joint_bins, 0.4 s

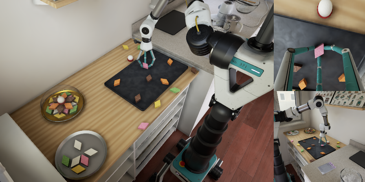R joints 53 140 -128 106 -59 27 -50, -102 -616 21, 0 0 -100, -97 24 0, 39, tips 0 -26 200, 21 13 200, -23 13 199. Torso joints 440. Base. Camera 699 83 915, -48 -47 -74, -70 71 0

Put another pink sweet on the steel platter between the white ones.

128 128 128 128 128 128 128 30 128 133 127 122 125 126 134 125 127 128 128 128 128
